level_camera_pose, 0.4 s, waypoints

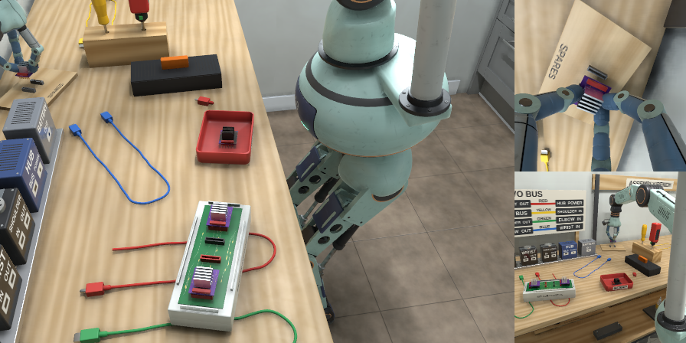R -507 530 887, 0 100 0, -97 0 23, 14, tips 0 -30 146, 8 5 144, -4 5 146. Base. Camera 1444, 0 69 72, 100 0 0
R373632472500600500403500523014t500500500i500500500m500500500 B500500500

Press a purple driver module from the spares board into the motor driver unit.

R374630472500600500403500523000t500506498i496498498m506494496 B499501500
